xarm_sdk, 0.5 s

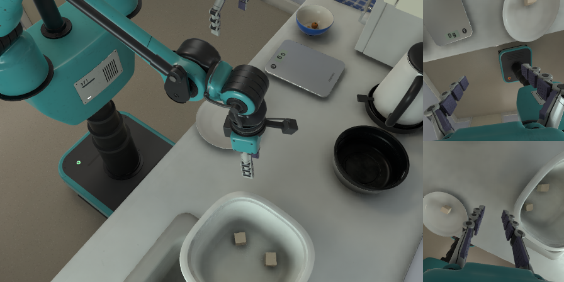R 678 -37 156, 11 7 -99, 34 -94 -2, 42. L 400 273 205, 0 0 -100, 0 -100 0, 116. Camera 831 -394 878, -31 41 -86, 81 59 -1
right.set_servo_cartesian([678.2, -37.2, 156.1, -178.6, -7.5, 19.4])
right.set_gripper_position(308)
left.set_servo_cartesian([400.1, 273.4, 204.7, 179.9, 0.1, 0.0])
left.set_gripper_position(850)

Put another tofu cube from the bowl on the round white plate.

right.set_servo_cartesian([765.9, -136.3, 152.7, -179.6, -10.8, 32.0])
left.set_servo_cartesian([400.1, 273.3, 204.7, 180.0, 0.0, 0.0])
